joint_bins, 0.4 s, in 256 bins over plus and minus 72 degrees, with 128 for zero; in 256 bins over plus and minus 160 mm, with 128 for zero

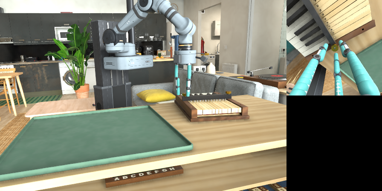R joints 61 -72 50 84 -15 54 115, 562 -55 94, -1 0 -100, 88 -47 0, 46. Torso joints 791. Base. Camera 1149 -894 303, -71 68 -21, 70 72 -4

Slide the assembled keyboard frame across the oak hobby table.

127 129 126 128 127 130 127 95 128 128 128 128
